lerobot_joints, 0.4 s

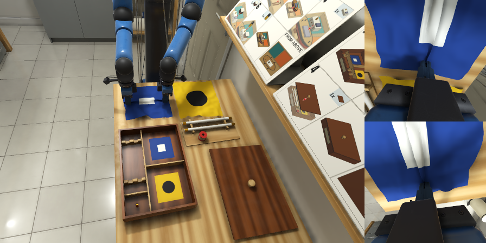R joints 5 12 74 0 -86 -92, 505 -253 813, 0 0 -100, 100 -5 0, 2. L joints -32 30 47 0 -77 -61, 514 -61 813, 0 0 -100, -100 6 0, 2. Torso joints 776. Base. Camera 1244 -258 1619, -56 25 -79, 24 96 13
{"right_j1.pos": 5.0, "right_j2.pos": 12.0, "right_j3.pos": 74.4, "right_j4.pos": -0.1, "right_j5.pos": -86.2, "right_j6.pos": -92.2, "right_grip.pos": 2, "left_j1.pos": -32.5, "left_j2.pos": 30.1, "left_j3.pos": 46.7, "left_j4.pos": -0.1, "left_j5.pos": -76.7, "left_j6.pos": -60.7, "left_grip.pos": 2, "t1.pos": 775.6, "forward.pos": 0.0, "left.pos": 0.0, "turn_left.pos": 0.0}

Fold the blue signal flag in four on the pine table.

{"right_j1.pos": 5.2, "right_j2.pos": 5.4, "right_j3.pos": 87.0, "right_j4.pos": 0.2, "right_j5.pos": -82.6, "right_j6.pos": -92.4, "right_grip.pos": 0, "left_j1.pos": -34.4, "left_j2.pos": 21.6, "left_j3.pos": 64.6, "left_j4.pos": -5.1, "left_j5.pos": -77.8, "left_j6.pos": -58.0, "left_grip.pos": 6, "t1.pos": 775.5, "forward.pos": 0.0, "left.pos": 0.1, "turn_left.pos": 0.0}
